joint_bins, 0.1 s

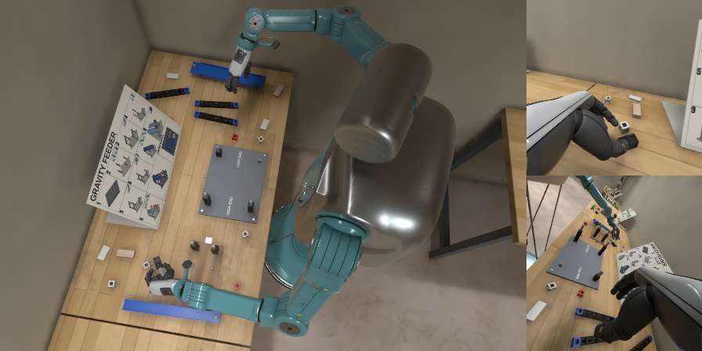R joints 55 53 -56 83 100 -68 -61, 482 -277 220, 0 0 -100, 22 98 0, 60, tips 15 9 125, 21 84 126, 4 84 125. L joints -1 26 4 79 35 -21 50, 488 406 57, 53 -47 -70, -67 -74 0, 17, tips 15 -25 124, 15 -70 125, 6 -44 74. Torso joints 404. Base. Camera 170 419 1282, 9 -35 -93, -93 -37 5

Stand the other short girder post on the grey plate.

128 128 128 128 128 128 128 159 128 128 128 128 128 128 128 128 128 128 128 128 128 128 128 128 46 128 128 128 128 128 128 128 128 128 128 128 128 128
